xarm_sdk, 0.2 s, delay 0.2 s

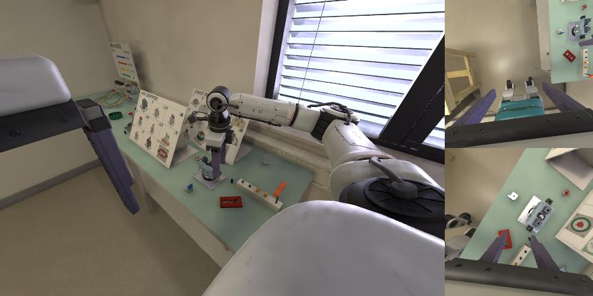R 436 -418 126, 2 -1 -100, 41 -91 1, 64. L 304 -25 363, 0 0 -100, 0 -100 0, 128. Base. Head -50 35. Camera 127 -67 542, 53 -63 -57, -77 -64 0
right.set_servo_cartesian([436.0, -418.2, 126.5, 179.2, -0.8, 24.5])
right.set_gripper_position(424)
left.set_servo_cartesian([303.8, -24.8, 363.4, 179.9, 0.1, 0.1])
left.set_gripper_position(850)
base.move(0.0, 0.0, 0.0)
head.move(-49.9, 35.0)

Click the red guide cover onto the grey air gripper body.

right.set_servo_cartesian([368.8, -399.5, 92.4, 179.9, -0.4, 41.2])
left.set_servo_cartesian([303.9, -24.9, 363.4, 179.9, 0.0, 0.1])
